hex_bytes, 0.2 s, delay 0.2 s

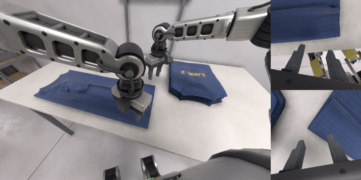R 104 306 408, 0 100 0, -84 0 -54, 45. L -13 301 170, -1 100 0, 82 0 -58, 44. Base. Head -14 46. Camera 404, 0 72 70, 100 0 0

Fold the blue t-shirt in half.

80281A86D8038039BC97984685487E80E816754987800800800800800
